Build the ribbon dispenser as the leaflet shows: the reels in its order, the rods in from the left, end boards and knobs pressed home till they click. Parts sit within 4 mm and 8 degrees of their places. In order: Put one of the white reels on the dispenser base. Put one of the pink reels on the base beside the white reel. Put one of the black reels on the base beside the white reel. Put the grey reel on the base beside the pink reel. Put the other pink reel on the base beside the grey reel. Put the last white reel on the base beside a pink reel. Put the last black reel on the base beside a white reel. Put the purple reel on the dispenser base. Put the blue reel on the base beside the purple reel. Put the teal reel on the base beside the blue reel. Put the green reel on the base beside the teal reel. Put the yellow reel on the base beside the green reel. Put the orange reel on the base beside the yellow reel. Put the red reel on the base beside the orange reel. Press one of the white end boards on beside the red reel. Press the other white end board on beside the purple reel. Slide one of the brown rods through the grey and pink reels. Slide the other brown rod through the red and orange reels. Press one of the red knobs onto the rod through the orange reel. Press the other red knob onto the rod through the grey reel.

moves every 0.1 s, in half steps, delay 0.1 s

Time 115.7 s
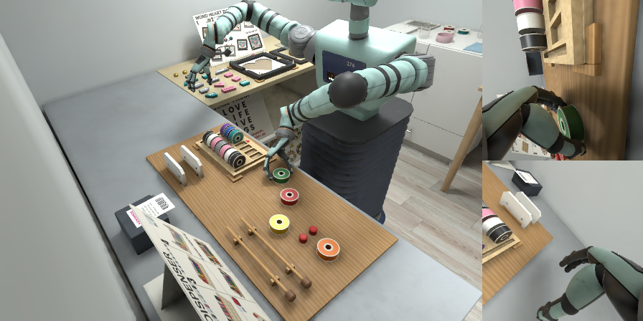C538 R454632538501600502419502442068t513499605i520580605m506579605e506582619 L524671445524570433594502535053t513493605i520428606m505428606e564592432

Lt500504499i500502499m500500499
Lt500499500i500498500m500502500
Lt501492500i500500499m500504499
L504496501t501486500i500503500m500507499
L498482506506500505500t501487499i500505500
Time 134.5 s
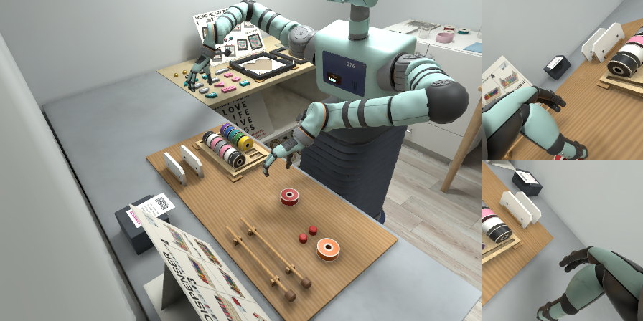C538 R454632538501600502419502442068t513499605i520580605m506579605e506582619 L522654427485599496588515544066t513500605i520421605m505421605e608584403

L539502416466500478500
L537502417466502478500
L536502419466502478500
L537504417466500478500
L537506417466500478500e507496498
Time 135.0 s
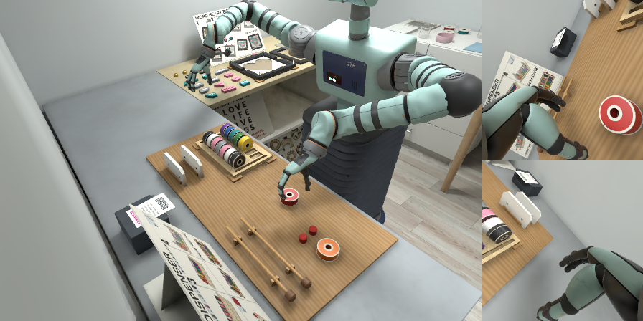C538 R454632538501600502419502442068t513499605i520580605m506579605e506582619 L533655400507592463592509539067t513501605i520421606m505421605e614582402

L537506417466502478500e506498499
L538508420468502480500e504504498
L537512422467502481500
L534514428467502481500
L529518441474500484500
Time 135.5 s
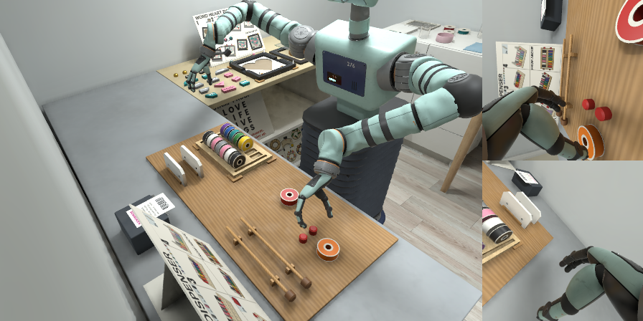C538 R454632538501600502419502442068t513499605i520580605m506579605e506582619 L543658380520576439593504535067t513501605i520421606m505421605e616584401

L520518459485500490500
L511510480492500494500
L504500495
hold
hold
hold
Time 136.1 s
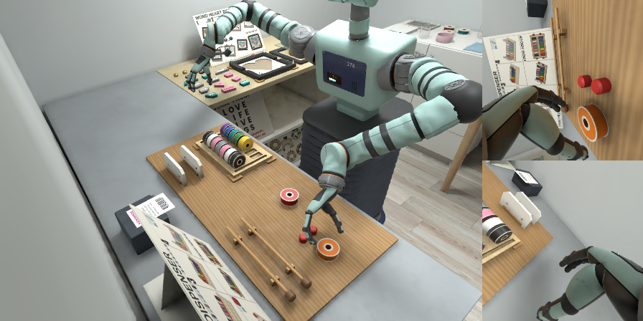C538 R454632538501600502419502442068t513499605i520580605m506579605e506582619 L545661374524570433594501535067t513501605i520421606m505421605e616586401

hold
L502498501
hold
L502498501
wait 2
L505518497
L508536493
L509534492
L507526495t500497500i500502500m500503500e490512500
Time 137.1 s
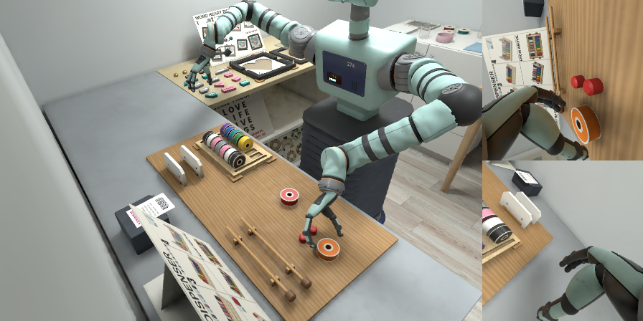C538 R454632538501600502419502442068t513499605i520580605m506579605e506582619 L546666373525570433593501536067t513501605i520421606m505421605e615589400

L504518495i500501500m500502500
L502512497t500492501i499503501m500504500
L504508498t500496500i500504500m500504500
L503504500t500496500i500509500m500509500
Li500508499m500505500
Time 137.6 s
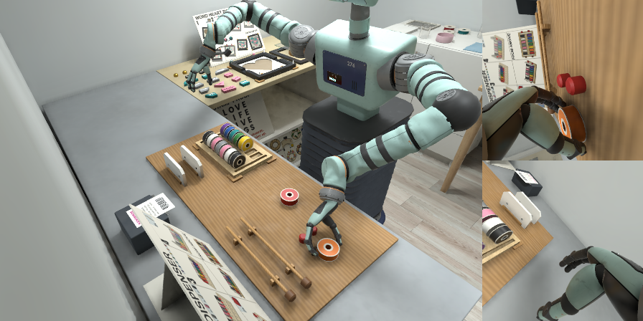C538 R454632538501600502419502442068t513499605i520580605m506579605e506581619 L546671372524570433593501535056t513495605i520426606m505426605e613591400

Lt500497500i500503500m500505500
L503498500t500501500m500499500
Lt500495500i500501500m500502500
L500494503502500501500t500490500i500504500m500505499
L491474521506500505500t500485499i500506500m500508499
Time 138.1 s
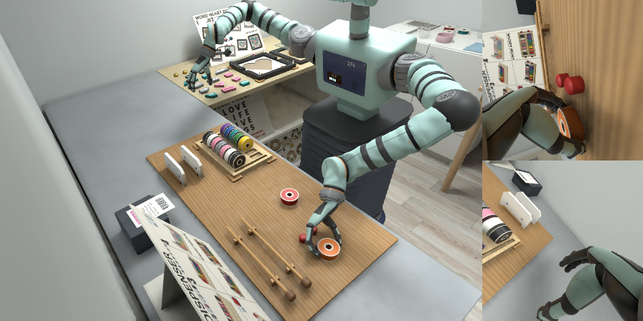C538 R454632538501600502419502442068t513499605i520580605m506579605e506582619 L546670373524571434593502535051t513493605i520429606m505429605e613591400

L482452542514500511500
L475448564523498516500i500507500m500508499
L471456579529496518500e499476504
L467466584532496520500t501487499i499507499e493478505
L466472585534498522500e488486506
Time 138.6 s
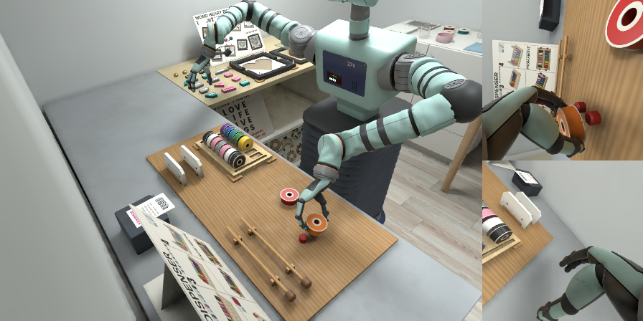C538 R455632538501600502419502442068t513499605i520580605m506579605e506582619 L538660390513586451592507538050t513493605i520430606m506430605e615585401

L466476585534498522500e489490504
L467480586532498520500e485498503
L467480586534498522500e482502504
L467482586534496522500e479504504
L466484585534496522500e478510503
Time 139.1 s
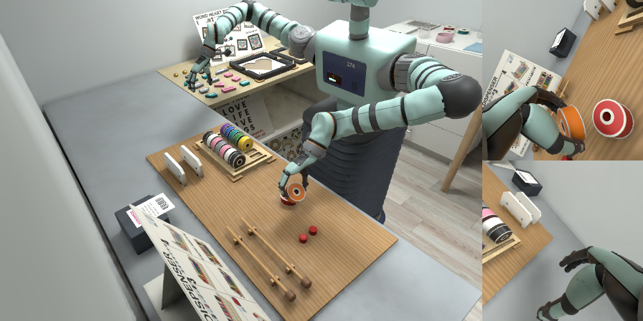C538 R454632538501600502419502442068t513499605i520580605m506579605e506582619 L528656415496598480589513544050t513493605i520430605m506430605e611583402

L466488585533498523500e475514503
L466492585533498523500e473520502
L467492584532498520500e469524504
L467494584532498520500e470530502
L468496585533498523500e469538504
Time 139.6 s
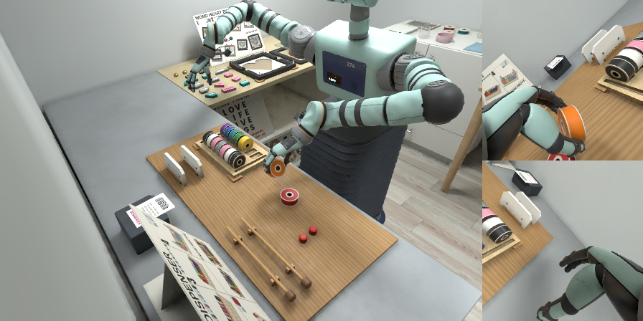C538 R454632538501600502419502442068t513499605i520580605m506579605e506582619 L517654439476597510585516551050t513493605i520430605m506430605e603588403

L467500586533498523500e465546505
L467502586534498522500e458556510
L466506585534498522500e460566512
L464510584533498523500e461574517
L466514578528498520500e461576523
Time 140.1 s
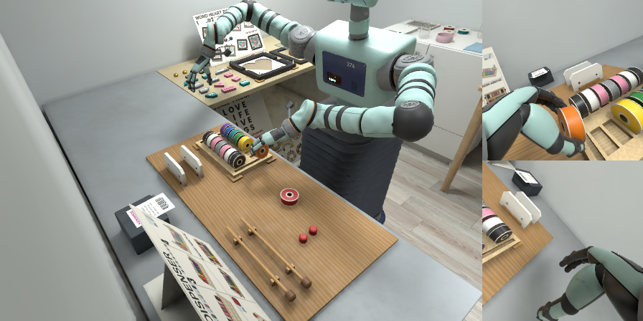C538 R454632538501600502419502442068t513499605i520580605m506579605e506582619 L505655466456581539580515558050t513493605i519430605m506430605e592604407

L472518567523498516500e464572525
L479522549513498510500e471556523
L488520531503500505500e478536521
L495512516
hold
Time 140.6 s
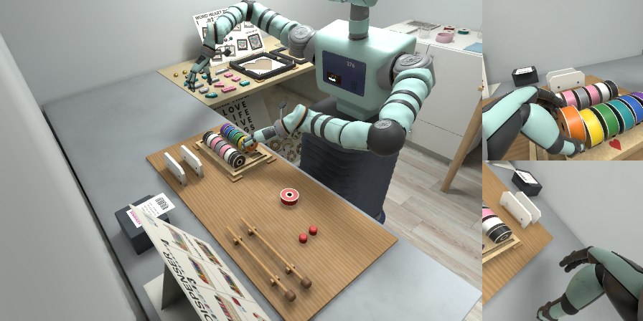C538 R454632538501600502419502442068t513499605i520580605m506579605e506582619 L500660477451575545579515560050t513493605i519430605m506430605e585616412

hold
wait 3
L504496498
hold
hold
hold
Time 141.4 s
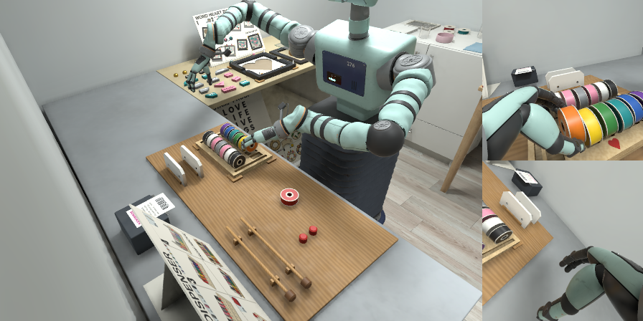C538 R454632538501600502419502442068t513499605i520580605m506579605e506582619 L501660476451575545579515560050t513493605i519430605m506430605e585616412

L502502501494502495500
L500504503487504490500
L500504503491502493500
L500504503498500499500
L503506500506500505500
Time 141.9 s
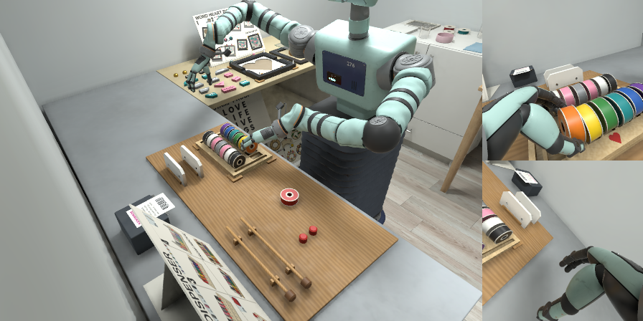C538 R454632538501600502419502442068t513499605i520580605m506579605e506582619 L500662477455579542580515558050t513493605i519430605m506430605e583614413

L505508497509500507500t500489499i500505500m499506499
L507506495509500507500t500496500i500502500m500502500
L505504497508500506500t500501500i500499500m500499500
Lt500501500i500499500m500498500
Lt500502500i500498500m500498500
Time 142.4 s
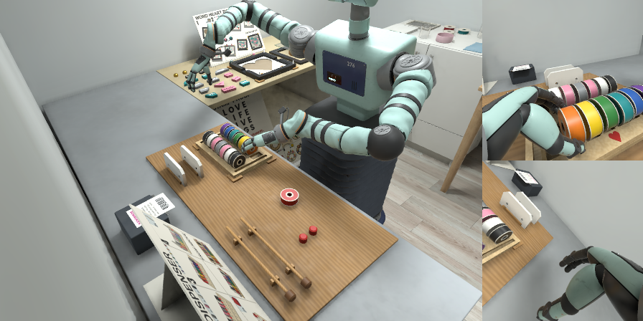C538 R454632538501600502419502442068t513499605i520580605m506579605e506582619 L501664476451574547580515559053t513495605i520429605m505429606e586619412

Lt500502500i500497500m500498500
Lt500504500i500496500m500496500
Lt500503500i500496500m500495500
Lt500501500
L504494498m500498500
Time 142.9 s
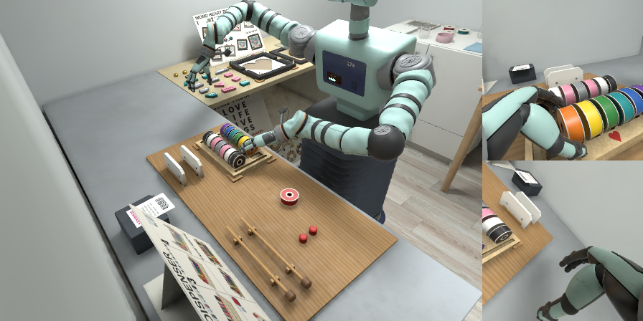C538 R454632538501600502419502442068t513499605i520580605m506579605e506582619 L501664476451574547580515559062t513498605i520424605m505424606e586619412

L508476493e501478493
L512458489498500499500e504460488
L518456481491500493500e504444488
L521464471480502487500
L521474463472502483500
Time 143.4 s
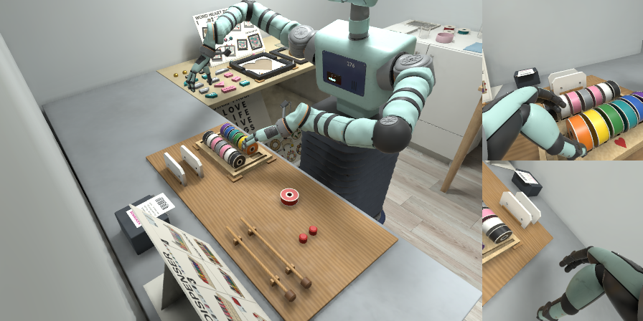C538 R454632538501600502419502442068t513499605i520580605m506579605e506582619 L504656471455580541580516557062t513498605i520424605m505423606e588608409

L521480463469502481500t500501500i500499500m500499500
L522486459466502478500
L521488458466504478500i500498500e499438504
L522492459467504477500e495442509
L522494459467502477500t500501500m500499500
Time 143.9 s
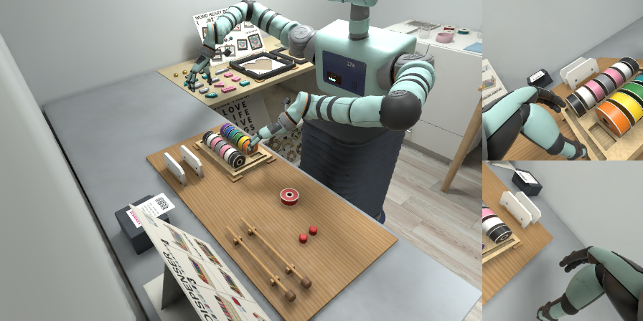C538 R454632538501600502419502442068t513499605i520580605m506579605e506582619 L510654458475596512586516549064t513499605i520422605m505423606e588591410

L521494458468502480500
L521494458468502480500t500502500i500499500m500498500
L522498459466502478500
L521500461466502478500i500498500
L520500459466502478500i500499500
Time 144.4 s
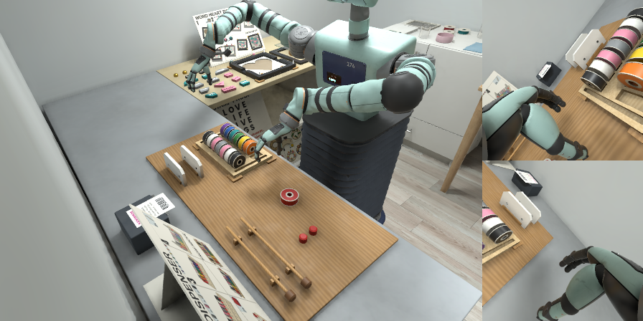C538 R454632538501600502419502442068t513499605i520580605m506579605e506582619 L516654446495598482589513543067t513501605i520421605m505421606e587583412

L520500459466502478500
L521504461468502480500
L521504461468502480500
L521506458466500478500
L521508458466502478500e481490518
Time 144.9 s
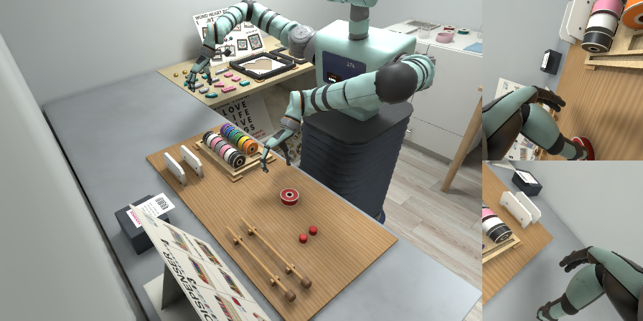C538 R454632538501600502419502442068t513499605i520580605m506579605e506582619 L522656433513587452592507538068t513501605i520421605m505421606e583579416

L521512461468502480500
L521514461469502481500
L520520465474502484500
L516522470480502489500
L511514483489500494500
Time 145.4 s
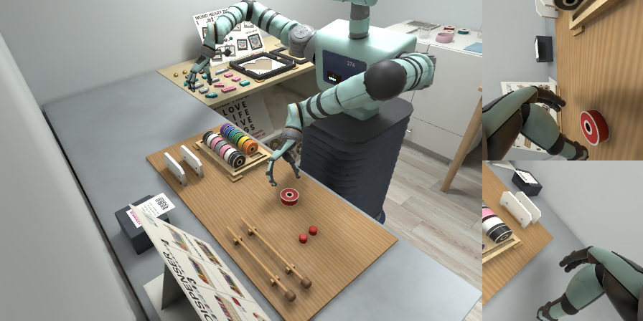C538 R454632538501600502419502442068t513499605i520580605m506579605e506581619 L526660423523571434594502535068t513501605i520421605m505421606e579580419

hold
L503498500
L503496500
L504500498
L505518494
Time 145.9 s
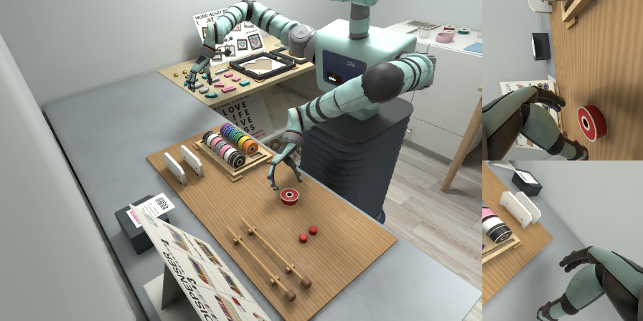C538 R454632538501600502419502442068t513499605i520580605m506579605e506581619 L527661423524570433594502535068t513501605i520421605m505421606e579581419

L506536489
L506536489
L506526492t500497500i500503500m500502500
L505518497i500502500
L502512497t500492501i500504501m500504500
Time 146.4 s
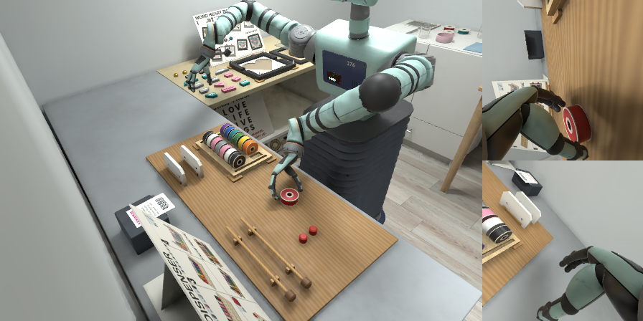C538 R454632538501600502419502442068t513499605i520580605m506579605e506581619 L528669420524570433594502535064t513499605i520422605m505422606e578587418

L502508497t500496500i500504500m500504500
L504504498t500492500i500509500m500509500
Lt500497500i500509500m500505500
Lt500497500i500504500m500505500
Lt500499500i500499500m500501500
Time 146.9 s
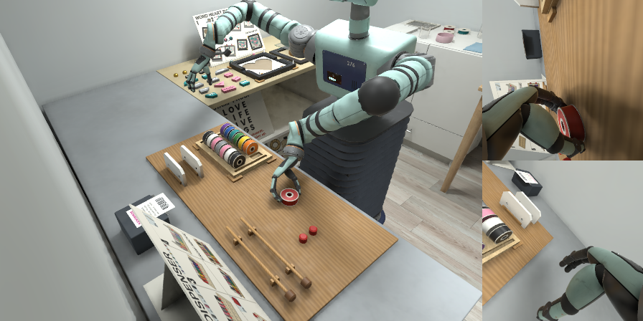C538 R454632538501600502419502442068t513499605i520580605m506579605e506581619 L528671420524570433594502535053t513494605i520429606m505429606e578589418

Lt500492499i500501499m500503499
L502494501t500487499i500505500m500505499
L498482509506500505500t500486499i500506500m500506499
L495470519515498510500t500486499i500509500m500508499
L492466527523498516500t501486499
L490470533529498518500
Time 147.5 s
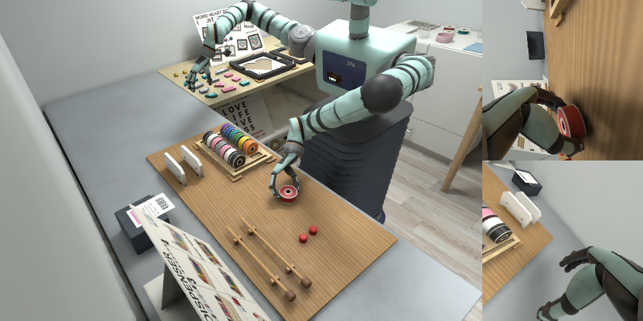C538 R454632538501600502419502442068t513499605i520580605m506579605e506581619 L526667423521576439593504536050t513492605i520429606m506429605e581585416

L488474534532498520500
L488478534534498522500
L488482534534496522500
L487482536533496523500e517502488
L487484536531498522500
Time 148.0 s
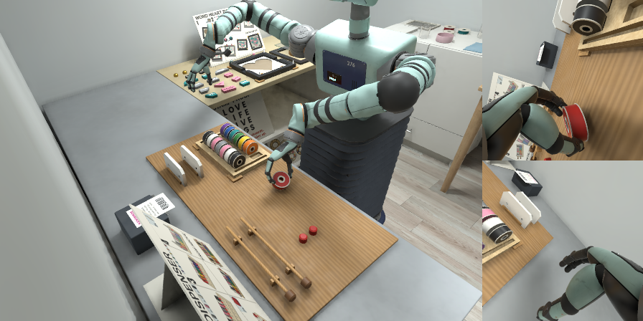C538 R454632538501600502419502442068t513499605i520580605m506579605e506582619 L522662434505594465591510541049t513492605i521429606m506432605e587584412

L487484536532498520500
L487484536534498522500
L490488535534498522500t502485498i498509499m500506499
L489490537534498522500
L487490536534498522500
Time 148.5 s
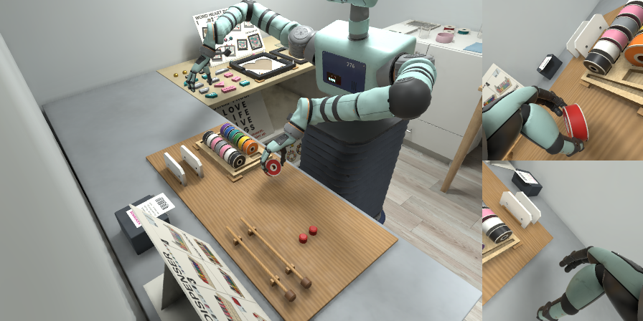C538 R454632538501600502419502442068t513499605i520580605m506579605e506582619 L517659445486599495587515547049t513492605i520429605m506432605e592589408

L487492536531496522500
L487494536531496522500e510532490
L487496536534498522500e509536492
L487496538534498522500
L487498538533498523500
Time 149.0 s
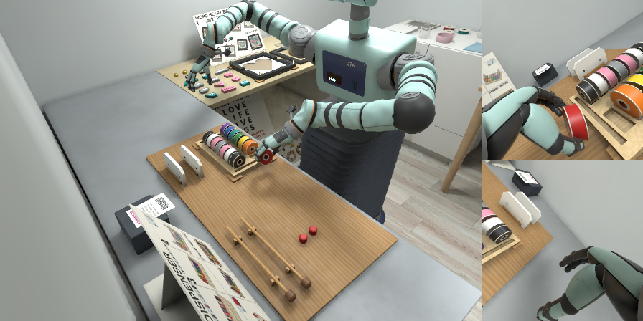C538 R454632538501600502419502442068t513499605i520580605m506579605e506582619 L512657456467591524583516554049t513492604i520429605m505432605e594598405

L486498537531498522500
L486502537528498520500
L487506538523498516500
L488510534514498508500
L489514527505500504500e478524515
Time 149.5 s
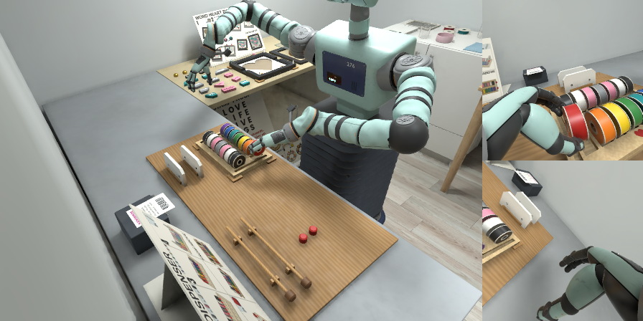C538 R454632538501600502419502442068t513499605i520580605m506579605e506582619 L506658468452575545579515560048t513492604i520429605m505432605e593613407

L495508516
L501500506
hold
hold
L508498493492494497500
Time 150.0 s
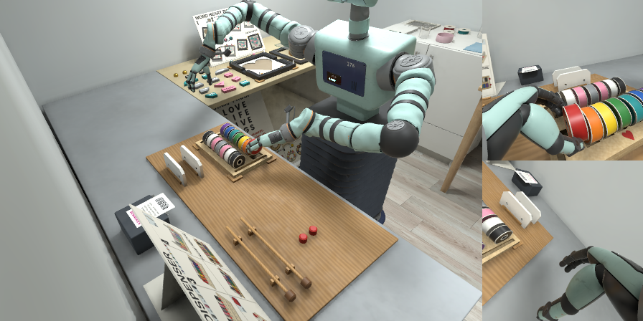C538 R454632538501600502419502442068t513499605i520580605m506579605e506582619 L505660470451575545579515560049t513492604i520429605m505432605e591614408

L512498489488490493500t500486499
L508496496485488490500
L502496504485488490500
L501498506489492494500
hold
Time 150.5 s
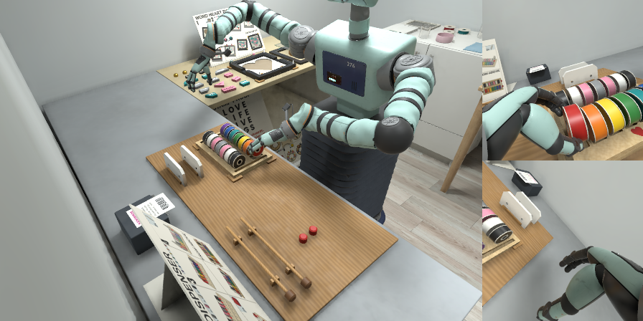C538 R454632538501600502419502442068t513499605i520580605m506579605e506582619 L506660469453583531574517565048t513492604i520429605m505432605e586612410

hold
hold
L502498501498498499500
L500502503
L499504504
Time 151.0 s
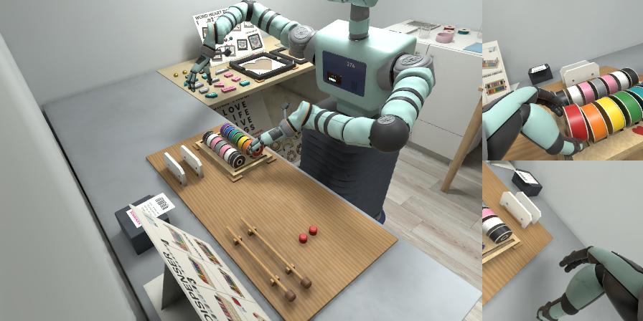C538 R454632538501600502419502442068t513499605i520580605m506579605e506582619 L506661469454583530573517566049t513492604i520429605m505432605e585612411

L500504503502500501500
L504506498505500504500
L507508495508500506500t501489499i499506500m500504499
L507508495509500507500t501496500i500502500m500501500e521534493
L505504497508500506500t500501500i500499500m500499500e519534495
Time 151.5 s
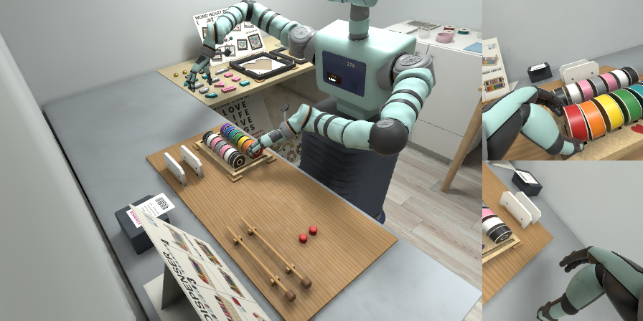C538 R454632538501600502419502442068t513499605i520580605m506579605e506582619 L506663469451581533573517566049t512492604i520429605m505432605e588617410

Lt500502500i500499500m500499500e511520499
L503498500t500502500i500498500m500498500
Lt500502500i500498500m500497500
Lt500505500i500495500m500493500
Lt500504500i500496500
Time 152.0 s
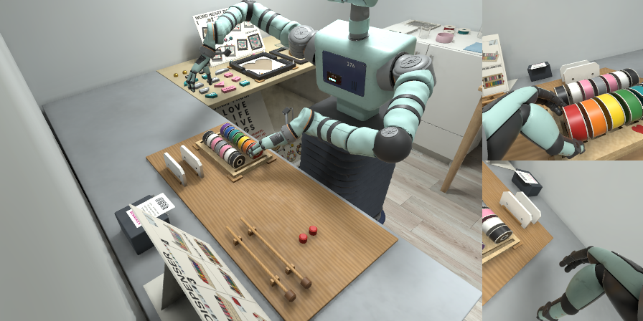C538 R454632538501600502419502442068t513499605i520580605m506579605e506582619 L506664469450579535573516567056t512495604i520426605m505428605e590619410

Li500498500
hold
Le512540504
L502496501e527580511
Le532596520
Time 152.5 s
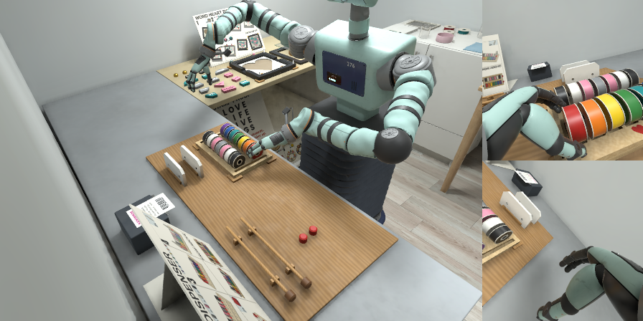C538 R454632538501600502419502442068t513499605i520580605m506579605e506582619 L506664469450579535573516567062t512498604i520423605m505424605e592628411

Le532596530
Le532596540
Le530594549
Le525584553
hold
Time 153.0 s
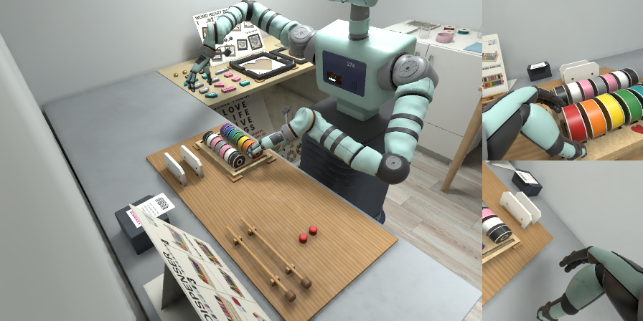C538 R454632538501600502419502442068t513499605i520580605m506579605e506582619 L506664469450579535573516567062t512498604i520423605m505424605e600652422

L503498500
hold
hold
L508476493
L512456484
